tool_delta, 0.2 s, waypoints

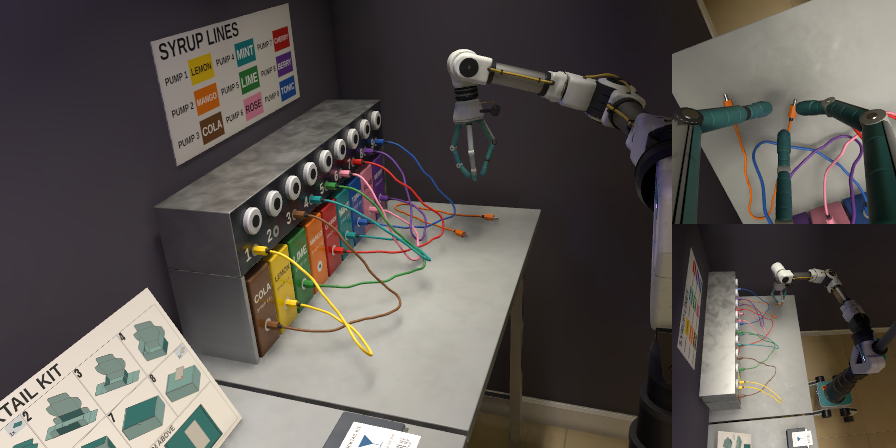R 315 619 1639, 7 99 -12, -95 3 -30, 29, tips 0 -21 200, 18 11 199, -18 10 200. Base. Camera 1681, -4 41 91, 99 10 0

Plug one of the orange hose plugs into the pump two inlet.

R436452543519509542499t500500500i500500501m499500500 B500501500
